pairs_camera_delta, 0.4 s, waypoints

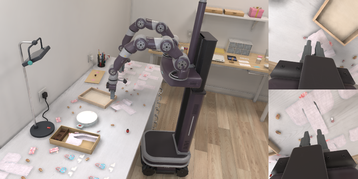R -119 -174 1992, -8 86 50, 57 -37 73, 24. L -162 55 1616, -8 86 51, 1 -51 86, 14. Base. Camera 986, 7 -86 -51

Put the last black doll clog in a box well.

R: position x=+13 y=-29 z=+60 rotation rx=-1.7 ry=+22.2 rz=+12.7 | L: position x=+18 y=+31 z=-44 rotation rx=+0.4 ry=-6.1 rz=-3.9 | base forward=+0 left=+0 turn_left=+0.0
